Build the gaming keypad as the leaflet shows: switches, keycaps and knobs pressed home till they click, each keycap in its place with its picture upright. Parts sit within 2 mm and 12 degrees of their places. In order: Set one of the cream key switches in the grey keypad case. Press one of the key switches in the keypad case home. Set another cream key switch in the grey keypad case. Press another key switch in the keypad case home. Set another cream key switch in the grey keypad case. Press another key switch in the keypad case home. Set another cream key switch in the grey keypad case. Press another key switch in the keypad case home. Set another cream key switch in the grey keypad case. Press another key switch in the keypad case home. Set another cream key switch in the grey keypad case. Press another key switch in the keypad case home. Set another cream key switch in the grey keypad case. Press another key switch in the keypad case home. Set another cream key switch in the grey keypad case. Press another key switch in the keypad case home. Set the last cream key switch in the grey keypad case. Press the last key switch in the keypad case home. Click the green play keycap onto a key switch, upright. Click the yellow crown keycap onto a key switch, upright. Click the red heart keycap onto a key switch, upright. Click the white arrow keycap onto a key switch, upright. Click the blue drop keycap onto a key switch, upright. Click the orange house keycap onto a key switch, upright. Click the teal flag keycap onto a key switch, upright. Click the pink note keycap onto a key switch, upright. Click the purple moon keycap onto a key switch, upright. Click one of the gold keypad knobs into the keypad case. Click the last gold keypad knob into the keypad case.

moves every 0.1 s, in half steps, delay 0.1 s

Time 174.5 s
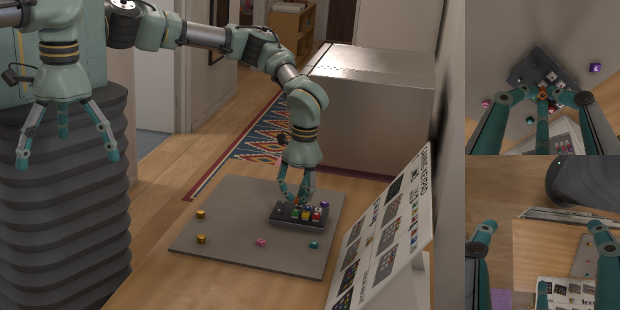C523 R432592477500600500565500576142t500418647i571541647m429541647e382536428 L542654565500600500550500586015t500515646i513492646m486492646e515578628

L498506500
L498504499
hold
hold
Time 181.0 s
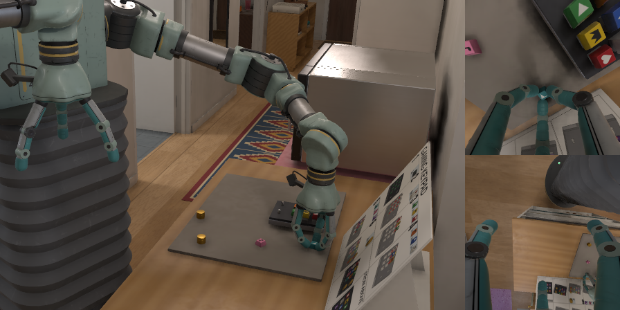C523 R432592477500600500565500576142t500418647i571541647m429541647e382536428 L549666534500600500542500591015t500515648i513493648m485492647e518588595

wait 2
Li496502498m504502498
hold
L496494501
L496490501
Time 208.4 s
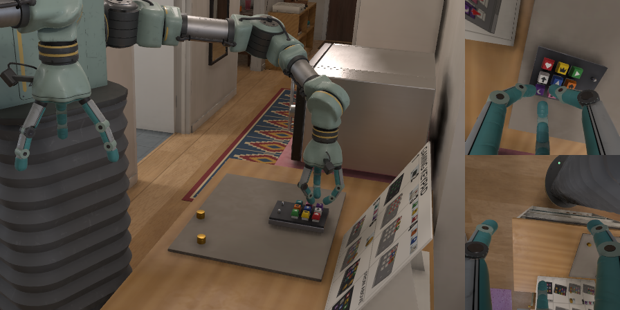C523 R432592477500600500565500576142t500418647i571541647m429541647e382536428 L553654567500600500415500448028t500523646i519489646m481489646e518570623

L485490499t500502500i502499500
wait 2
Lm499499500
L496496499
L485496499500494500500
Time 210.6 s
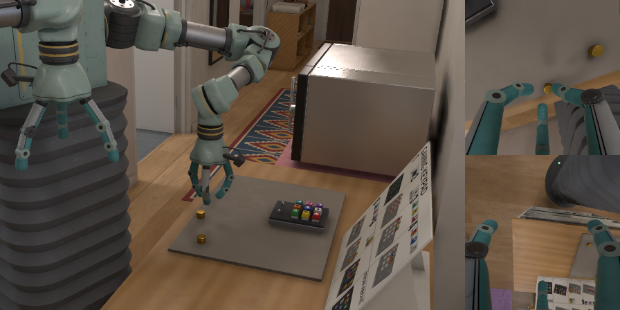C523 R432592477500600500565500576142t500418647i571541647m429541647e382536428 L486656564500600500490500400033t500524646i521488646m479488646e516581624

L490522500500486500500
L498510500
hold
L498498500
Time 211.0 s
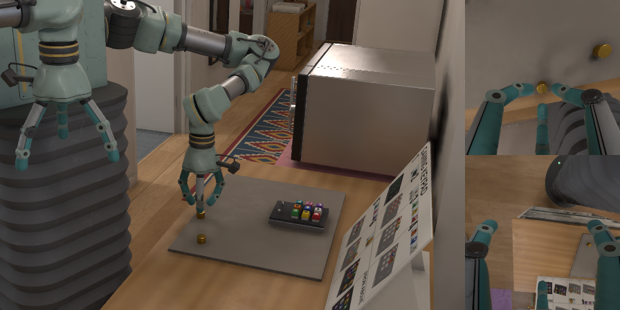C523 R432592477500600500565500576142t500418647i571541647m429541647e382536428 L484660563500600500499500400033t500524646i521488646m479488646e515584624

hold
L498498500
hold
hold
L498498500
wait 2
L499508502
L499518502
L499524502
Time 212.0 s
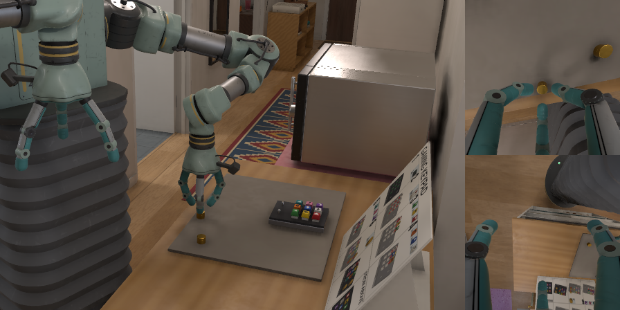C523 R432592477500600500565500576142t500418647i571541647m429541647e382536428 L484661564500600500499500400033t500524646i521488646m479488646e515585624

L498520500t500498500i499501500m502501500
L498514500t500497499i497502499m503502499
L498508500t500498500i499501500m501501500
L498504500t500498499i498502499m502501499
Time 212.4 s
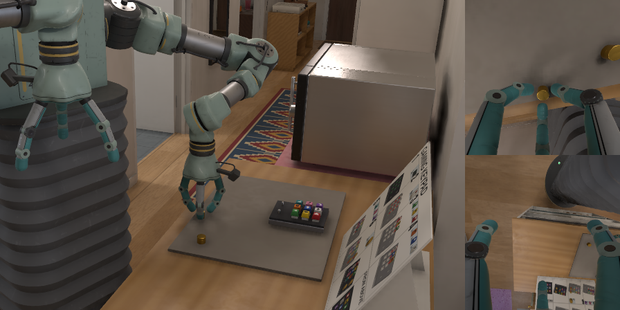C523 R432592477500600500565500576142t500418647i571541647m429541647e382536428 L484665564500600500499500400029t500522646i519489646m480489646e514587624

Lt500500501i501500501m500500501
Lt500498499i497501499m502501499
Lt500499501i499500501m501500501
Lt500496501i497502501m503502501
Lt500497501m502501501
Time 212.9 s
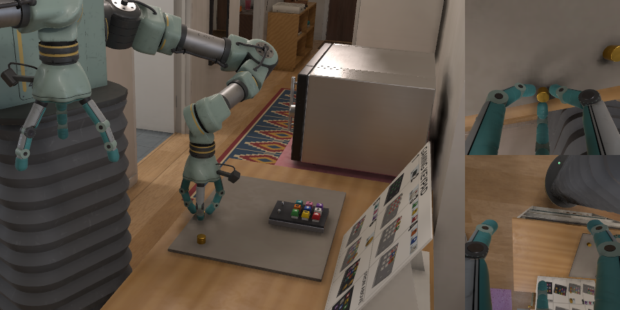C523 R432592477500600500565500576142t500418647i571541647m429541647e382536428 L484666564500600500499500400025t500520647i518490646m482489646e514587624

Lt500495500i496502500m504502500
Lt500494500i495503500m504503500
Li495503500m504502500
Lt500500499i498501500m500500499
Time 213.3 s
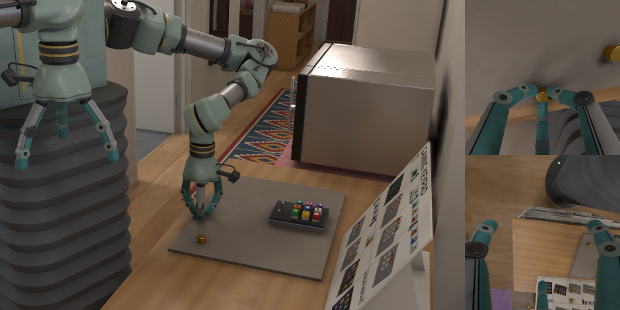C523 R432592477500600500565500576142t500418647i571541647m429541647e382536428 L484665564500600500499500400017t500515648i514492647m485491647e514587624

Lt500496497i496503497m505503497
Lt500493496i492504495m508505495
Lt500495498i495503497m505503498
hold
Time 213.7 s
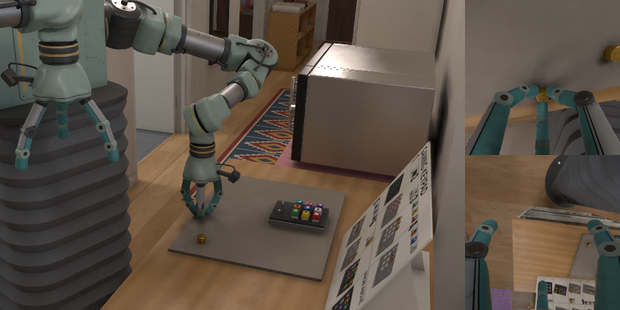C523 R432592477500600500565500576142t500418647i571541647m429541647e382536428 L484666564500600500499500400015t500515646i513492646m485491646e514587624

L496498501m505503498
hold
L496494501
L496488501
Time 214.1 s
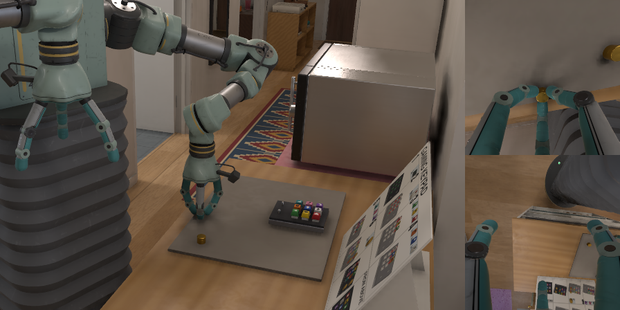C523 R432592477500600500565500576142t500418647i571541647m429541647e382536428 L484665564500600500499500400016t500515646i513492646m485491646e514587624

L498478500
L500468502
L513456503
L530448505
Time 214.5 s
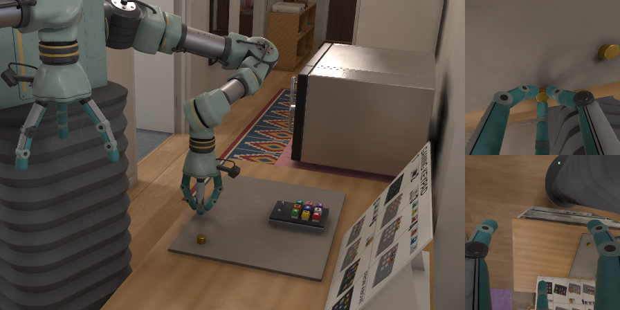C523 R432592477500600500565500576142t500418647i571541647m429541647e382536428 L484662564500600500499500400016t500515646i513492646m485491646e515585624

L562450510
L586460516e496446542
L606474520
L614486522
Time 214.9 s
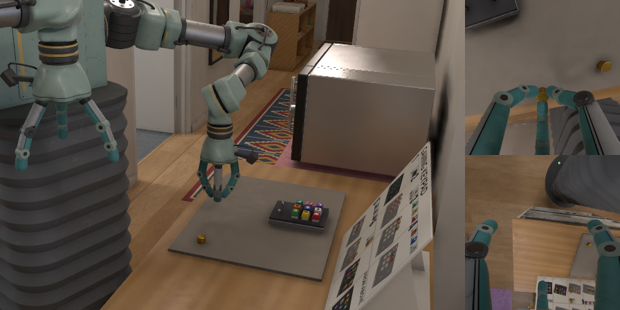C523 R432592477500600500565500576142t500418647i571541647m429541647e382536428 L497654566500600500499500400016t500515646i513492646m485491646e514577630

L619494523
L621498525
L616498522
L606498522
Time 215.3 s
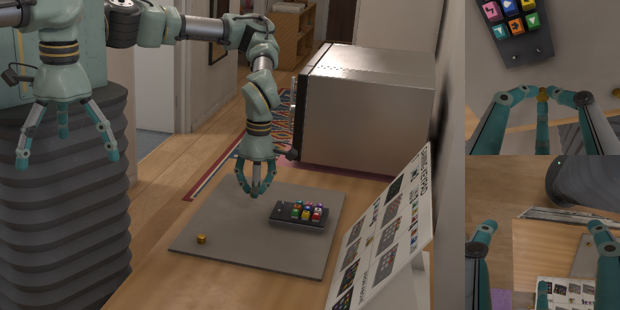C523 R432592477500600500565500576142t500418647i571541647m429541647e382536428 L522653571500600500499500400016t500515646i513492646m485491646e513572637

L582500515
L554500510
L525502502
L508502500
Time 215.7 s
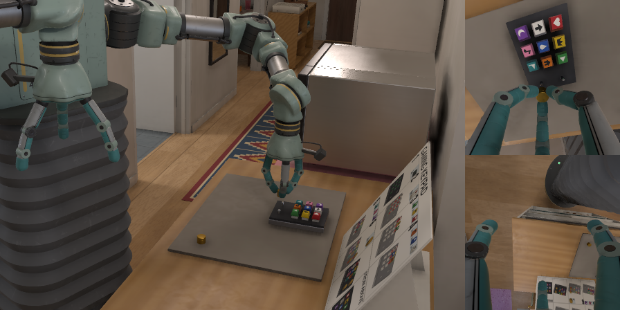C523 R432592477500600500565500576142t500418647i571541647m429541647e382536428 L534654573500600500499500400016t500515646i513492646m485491646e513571636

L500506498
L498508499
L496506501
L496504501
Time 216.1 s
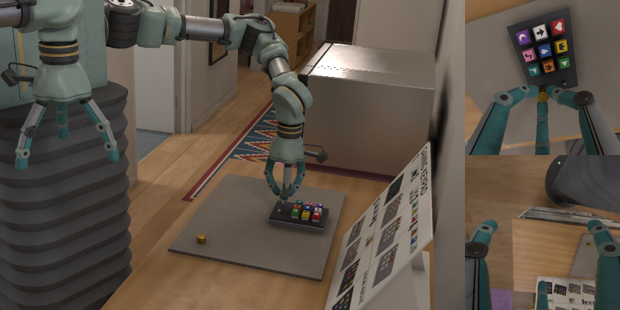C523 R432592477500600500565500576142t500418647i571541647m429541647e382536428 L534656572500600500499500400016t500515646i513492646m485491646e513572635

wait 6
L496496499
hold
hold
L496498499
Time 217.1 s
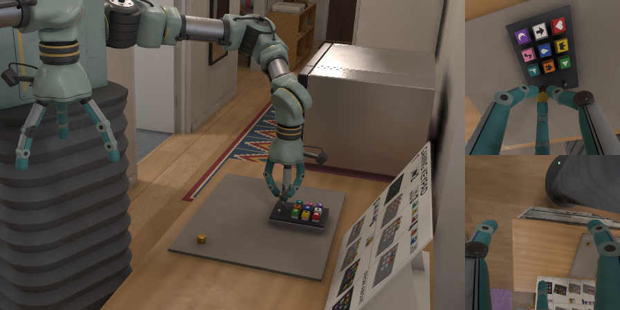C523 R432592477500600500565500576142t500418647i571541647m429541647e382536428 L534656572500600500499500400016t500515646i513492646m485491646e513572635

L496502499
L496506499
L498508500
L498508500
L498506499
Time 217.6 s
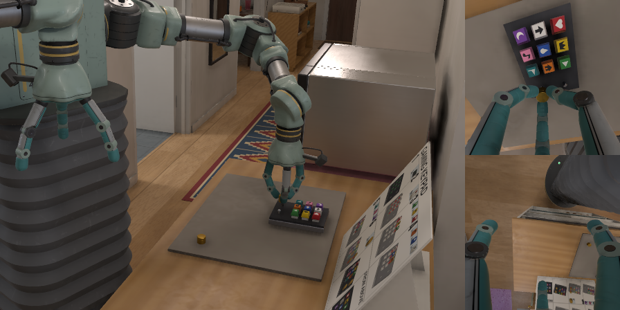C523 R432592477500600500565500576142t500418647i571541647m429541647e382536428 L534658572500600500499500400016t500515646i513492646m485491646e513573635

L496504499
hold
hold
L498498499
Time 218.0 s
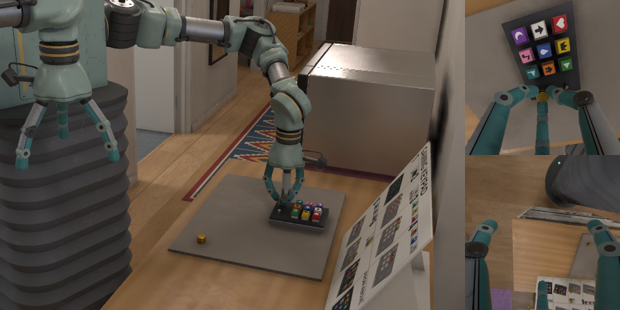C523 R432592477500600500565500576142t500418647i571541647m429541647e382536428 L534659572500600500499500400016t500515646i513492646m485491646e513573635

hold
hold
hold
L496502501t500495498i493504496m508505496
L496506501
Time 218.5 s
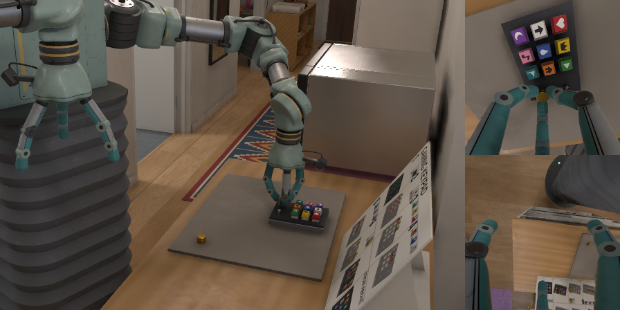C523 R432592477500600500565500576142t500418647i571541647m429541647e382536428 L534659572500600500499500400016t500515646i513492646m485491646e513574634

L496510501
L498508500m508505496
L498506500t499494498i492505496
Lt499494497i490506495m509506495
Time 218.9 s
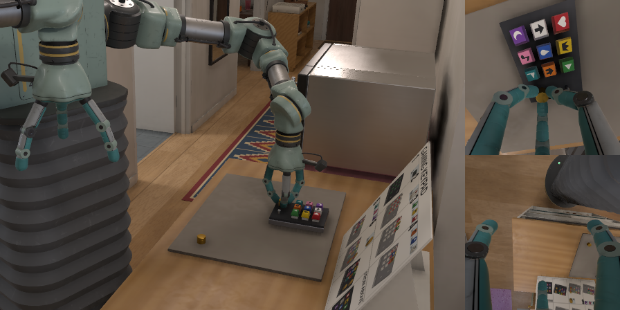C523 R432592477500600500565500576142t500418647i571541647m429541647e382536428 L534661572500600500499500400015t500514646i513492646m486492646e513574634

Lt499493497i489506495m510507495
Li489506494m511507495
hold
Lt500495498i491505496m508505496
L496500501t500498499i497502499m503502499
L496496501t500501500i501500500m499500500
L496492501t500502500i502499500m498499500
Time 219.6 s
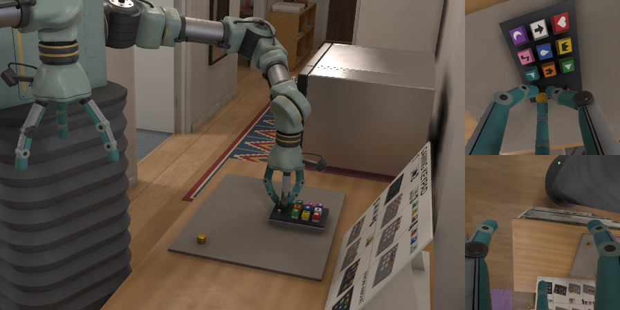C523 R432592477500600500565500576142t500418647i571541647m429541647e382536428 L534660572500600500499500400016t500514646i514492646m485491646e513574634

L496488501t500502500
L496482501
L496478499t500503500i503498500m497498500
L486472491t500507500i505497500m496498500
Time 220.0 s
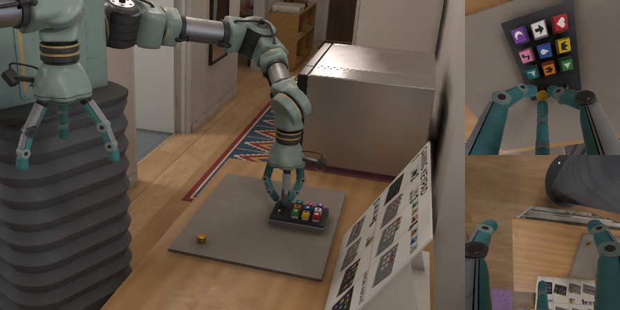C523 R432592477500600500565500576142t500418647i571541647m429541647e382536428 L534658572500600500499500400021t500517646i516491646m483490646e513573635

L473470482i505497500m496498500
L450470463t500505500
L427476445
L410486431
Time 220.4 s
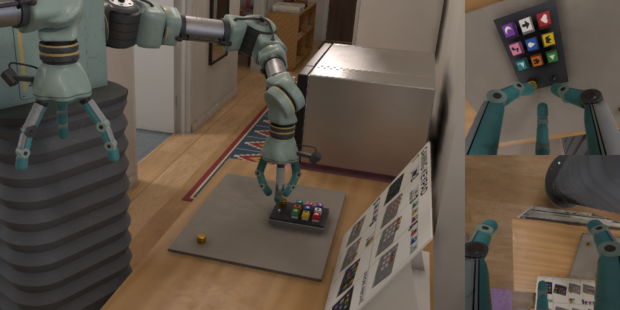C523 R432592477500600500565500576142t500418647i571541647m429541647e382536428 L526654567500600500499500400032t500524646i520488646m479488646e514573633

L400494427
L397498424e524518427
L399498423e523520414
L400498425e519524409
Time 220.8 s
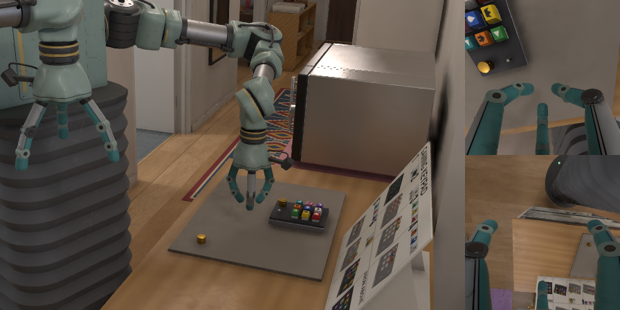C523 R432592477500600500565500576142t500418647i571541647m429541647e382536428 L508653553500600500499500400032t500524646i521488646m479488646e518576620

L398498428e516526402
L401504431
L410512433
L430524449
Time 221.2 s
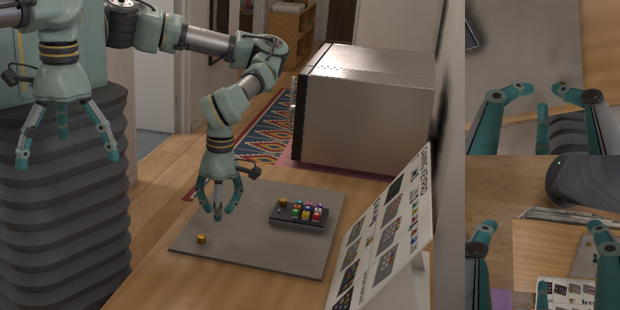C523 R432592477500600500565500576142t500418647i571541647m429541647e382536428 L491654540500600500499500400032t500524646i521488646m479488646e520581602

L452528464
L475526483
L490518494
L498510500
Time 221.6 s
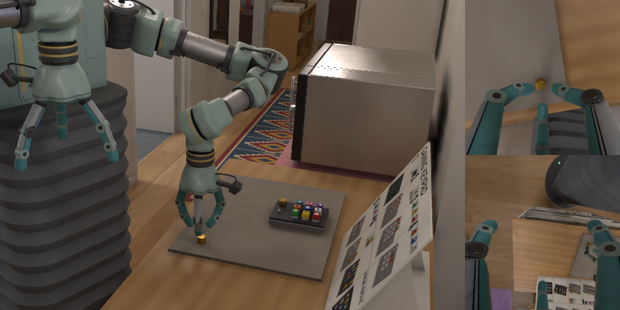C523 R432592477500600500565500576142t500418647i571541647m429541647e382536428 L485659535500600501499501400032t500524646i521488646m479488646e519586594

hold
hold
hold
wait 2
L500498502
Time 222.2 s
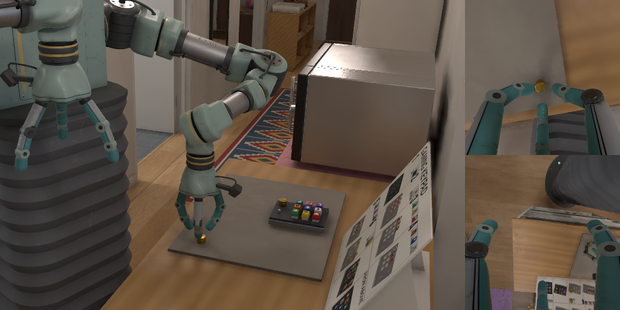C523 R432592477500600500565500576142t500418647i571541647m429541647e382536428 L485660535500600500499500400032t500524646i521488646m479488646e519587594

hold
hold
L499498502
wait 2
L503504503
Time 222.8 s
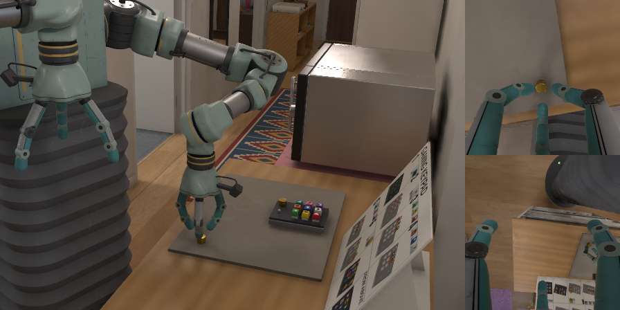C523 R432592477500600500565500576142t500418647i571541647m429541647e382536428 L485660535500600500499500400032t500524646i521488646m479488646e519587594

L505512505
L507520504
L503522503t500498500i499501500m501501500
L500518502t500498499i496502499m503502499
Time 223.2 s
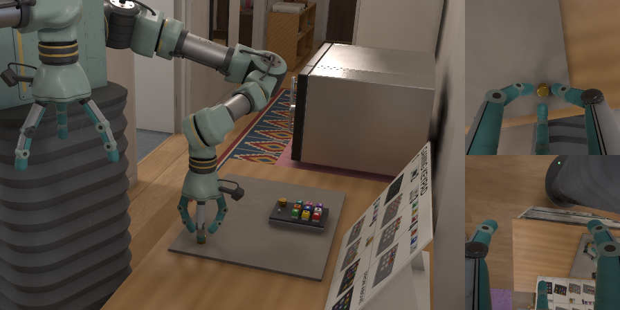C523 R432592477500600500565500576142t500418647i571541647m429541647e382536428 L486663535500600500499500400032t500524646i521488646m479488646e518588595

L498512500t500498500i499501500m501500500
Lt500498500i497502499m503501499
Lt500500501i501500501m500499501
Lt500499499i497502499m503502499
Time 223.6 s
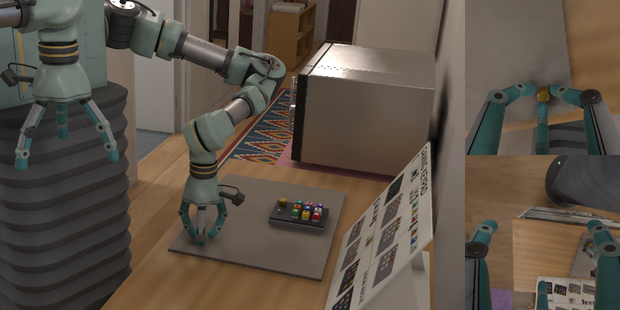C523 R432592477500600500565500576142t500418647i571541647m429541647e382536428 L486665535500600500499500400026t500522646i518490646m482489646e518589595

Lt500498501i499501501m501501501
L498500500t500496501i497502501m503502501
Lt500497501i497501501
Lt500495500i496502500m504502500
Lt500494500i495503500m505503500
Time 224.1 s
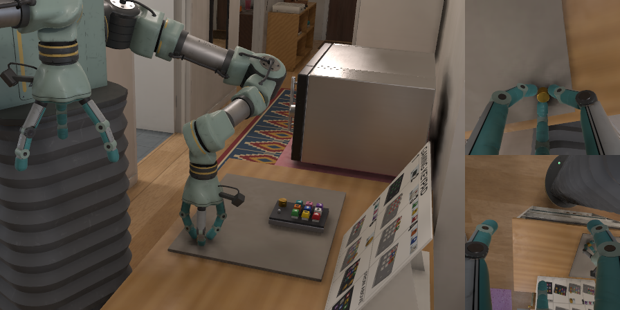C523 R432592477500600500565500576142t500418647i571541647m429541647e382536428 L486666535500600500499500400019t500518647i515491647m484491647e518590595

Li495503500m501501500
Lt500498499i498501499m502501499
Lt500495497i494503496m506504496
Li494504496m508505496
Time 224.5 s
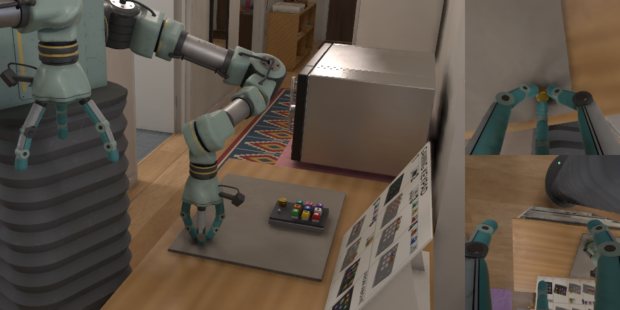C523 R432592477500600500565500576142t500418647i571541647m429541647e382536428 L486665535500600500499500400016t500516647i513492647m485491647e518589595

L499498502i495503497m506504497
hold
hold
L499494502
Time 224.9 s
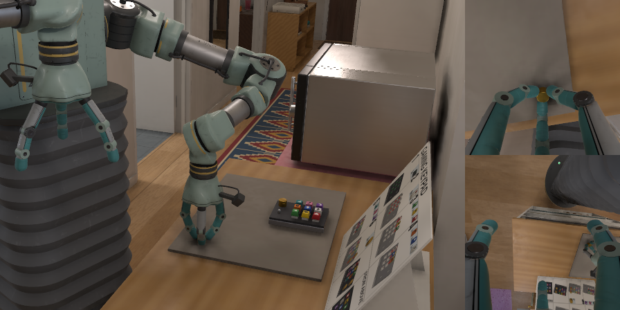C523 R432592477500600500565500576142t500418647i571541647m429541647e382536428 L486666535500600500499500400016t500516647i513493647m486491647e518589595

L499488502
L499478502
L501468504
L513456509
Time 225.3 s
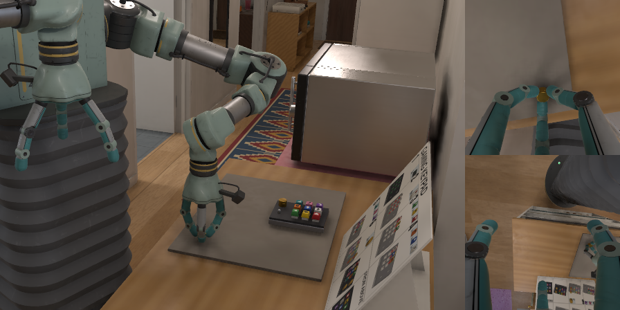C523 R432592477500600500565500576142t500418647i571541647m429541647e382536428 L487663535500600500499500400015t500516647i513493646m486491647e518588596

L527446518
L553448533
L577460547
L594478560
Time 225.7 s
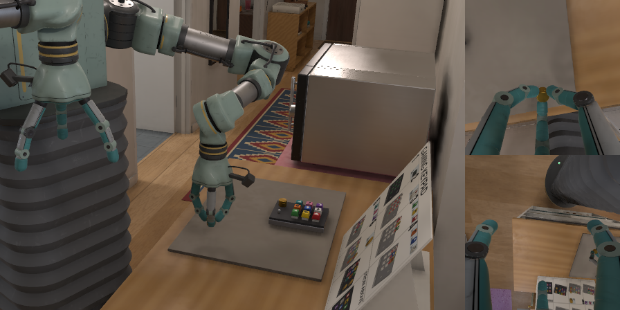C523 R432592477500600500565500576142t500418647i571541647m429541647e382536428 L495654540500600500499500400015t500516647i513493646m486491647e520580605

L602490566
L607496569
L608496567
L604494566
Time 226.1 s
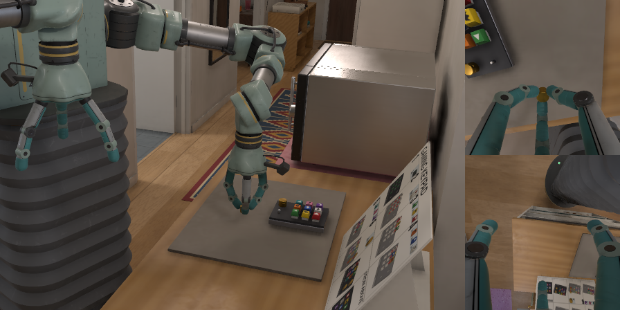C523 R432592477500600500565500576142t500418647i571541647m429541647e382536428 L515653553500600500499500400015t500516647i513493646m486491647e518575620

L595496562
L572498551
L547500534
L523502517
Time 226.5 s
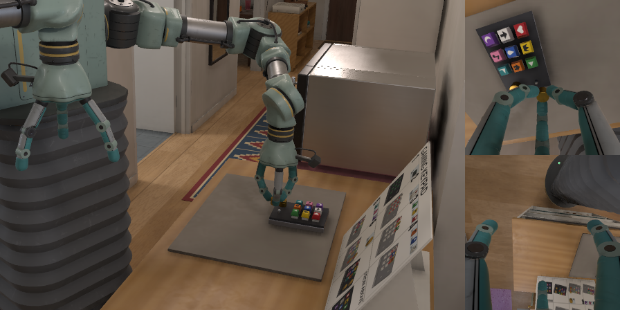C523 R432592477500600500565500576142t500418647i571541647m429541647e382536428 L530653562500600500499500400015t500516647i513493646m486491647e516573628

L507502504
L498506499
L496508499
L496508501
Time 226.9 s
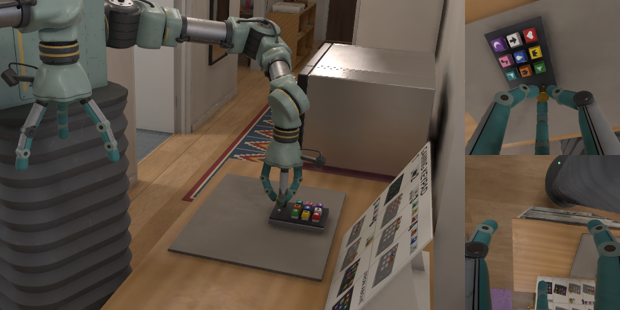C523 R432592477500600500565500576142t500418647i571541647m429541647e382536428 L531655563500600500499500400015t500516647i513493646m486491647e516573628

L496504501
hold
hold
L498498499
hold
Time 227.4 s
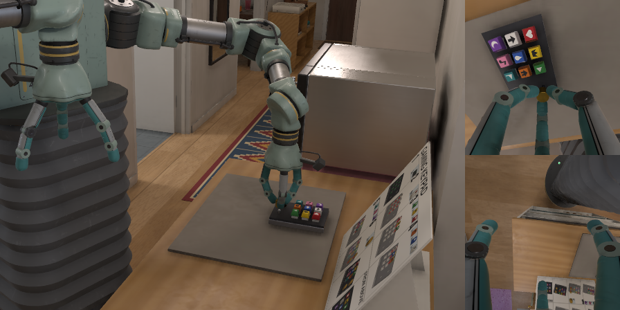C523 R432592477500600500565500576142t500418647i571541647m429541647e382536428 L531656563500600500499500400015t500516647i513493646m486491647e516574628

hold
hold
L496496501i495501498m505505497
L496498501
L496502499
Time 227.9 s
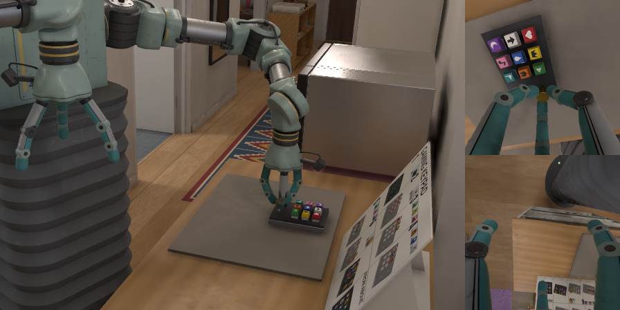C523 R432592477500600500565500576142t500418647i571541647m429541647e382536428 L531656563500600500499500400016t500516647i513492646m485491647e516574628

L496506499
L498508499
L498508499
L498506499i496503498m507504497
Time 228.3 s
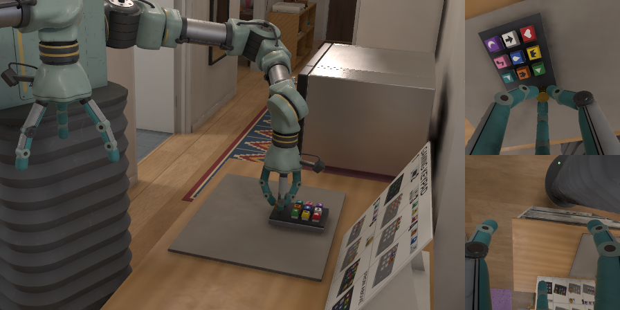C523 R432592477500600500565500576142t500418647i571541647m429541647e382536428 L531658563500600500499500400016t500516647i512492646m485492647e516575627

L496504501
L496504501i495504498
hold
hold
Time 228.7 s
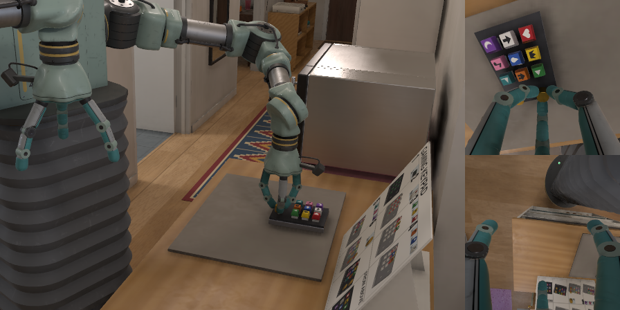C523 R432592477500600500565500576142t500418647i571541647m429541647e382536428 L531659563500600500499500400015t500516647i513493647m486491647e516575627

hold
Li495502498
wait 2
L496496499
hold
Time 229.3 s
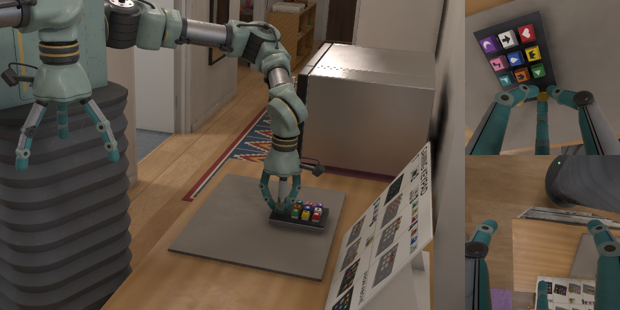C523 R432592477500600500565500576142t500418647i571541647m429541647e382536428 L531659563500600500499500400015t500516647i513492647m486491647e516575627

hold
L496502499t500494497i493504496m507505496
L496506499t500493497i492504496m508505496
L496508499
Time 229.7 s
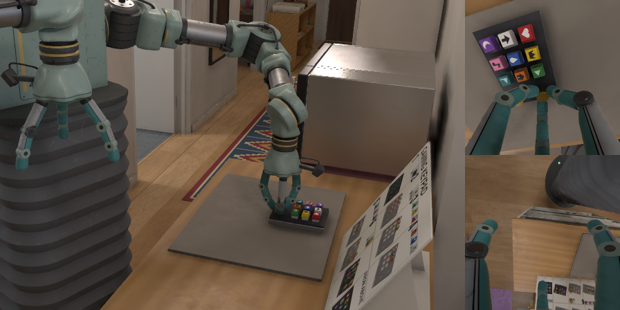C523 R432592477500600500565500576142t500418647i571541647m429541647e382536428 L531660562500600500499500400015t500515647i513493647m486491647e516576627

L496508499i491505496m508506496
Lt500493497i490505495m509507495
Lt500492496i489506493m510508494
Lm511508494
hold
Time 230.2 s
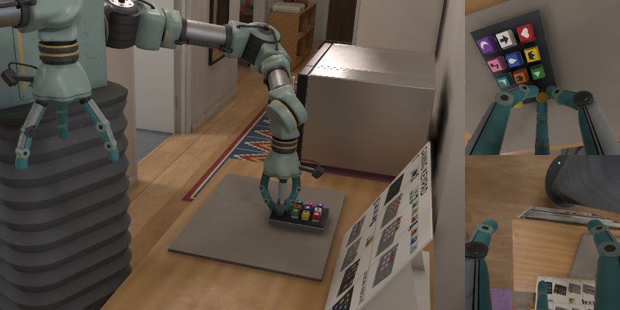C523 R432592477500600500565500576142t500418647i571541647m429541647e382536428 L531661562500600500499500400014t500514646i513492646m487491646e516576627

L496504501
Lt500494498i491505496m508506496
L496500501t500498499i497502499m503502499
L496496501t500501500i501500500m499500500
L496492501t500502500i501499500m498499500
L496488501t500500499i500500499m500500499
L498478500t500501500i500500499m499500500
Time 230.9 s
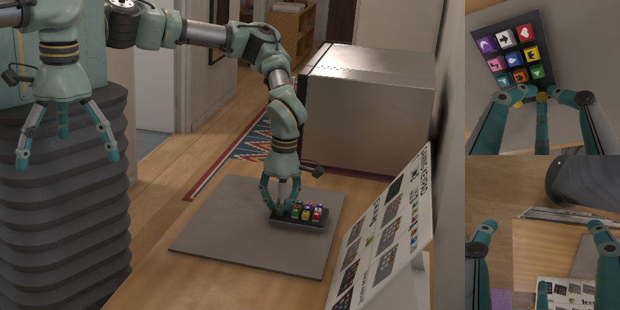C523 R432592477500600500565500576142t500418647i571541647m429541647e382536428 L531660562500600500499500400018t500516646i515491646m485490646e516576627

L498468500t500503500i503498500m497498500
L499458502t500513500i511493500m489494500
L499456502t500505500i504498500m496498500
L503466503500496500500t500510500i509495500m491496500
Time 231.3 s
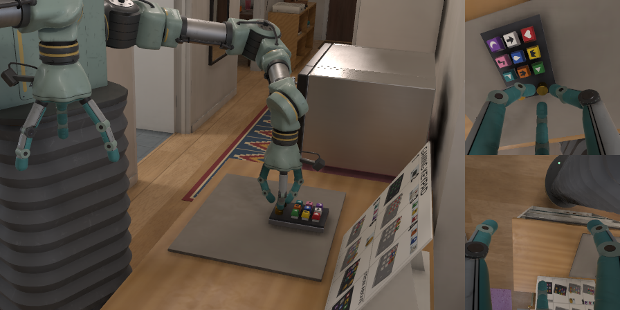C523 R432592477500600500565500576142t500418647i571541647m429541647e382536428 L531654563500600500499500400034t500525646i521487646m479487646e516573628

L507480502500490500500t500514500i513493500m487493500
L516488506500480500500t500523500i520489500m480489500
L523488511500472500500t500526500i523487500m477487500
L530486513500464500500t500527500i524486500m476486500
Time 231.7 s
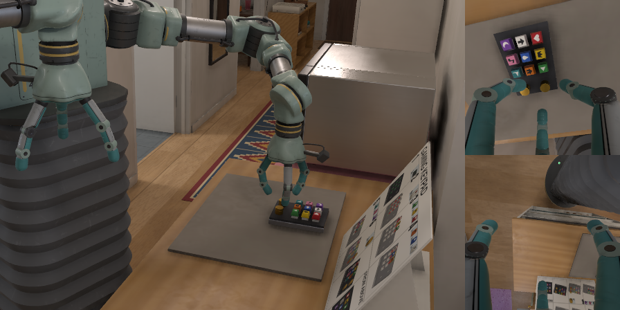C523 R432592477500600500565500576142t500418647i571541647m429541647e382536428 L533651563500600500507500400067t500542646i536479646m464479647e516572629

L532486515500462500500t500523500i524486500m475486500
L535486516500460500500t500527500i524486500m476486500
L535486516500460500500t500516501
L537484516500460500500
